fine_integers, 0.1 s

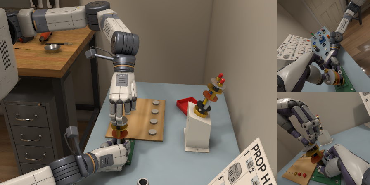R 539 -107 864, 5 93 -36, 99 -1 12, 8, tips 22 30 124, 17 63 125, 6 43 72, -10 40 64, -21 39 58. L 539 -117 966, 1 -1 -100, -7 100 -1, 16, tips 15 -31 125, 24 -63 126, 6 -62 125, -10 -42 58, -22 -41 53. Base. Camera 677 -840 1475, -9 86 -50, 99 11 1
53919,-10663,86413,-14441,-15533,-11263,759,2197,3050,12381,1698,6279,12489,581,4339,7214,-1014,4005,6450,-2114,3889,5815,53900,-11705,96591,-1099,31344,-222,1622,1520,-3104,12463,2372,-6297,12561,639,-6154,12492,-974,-4181,5783,-2208,-4087,5276,0,0,0

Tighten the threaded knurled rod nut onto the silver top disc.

53853,-10637,85091,-14577,-15555,-10959,830,1482,2960,12393,1498,6338,12510,624,4339,7186,-1025,4020,6426,-2099,3933,5764,54121,-11828,96434,-6712,30653,-308,1668,1531,-3126,12457,2408,-6219,12559,640,-6273,12494,-974,-4076,6374,-2209,-4055,5574,-6,5,0
